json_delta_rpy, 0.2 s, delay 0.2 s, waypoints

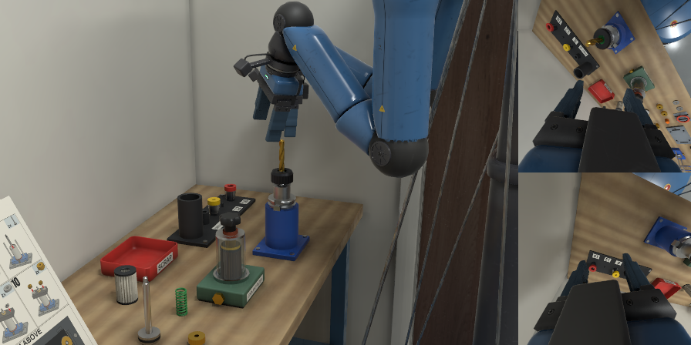R 467 -195 226, 6 0 -100, -61 80 -3, 65. L 369 103 313, 31 -12 -94, -69 66 -31, 75. Camera -238 1269 645, 45 -84 -31, -88 -47 -1

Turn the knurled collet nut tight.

{"done": true}
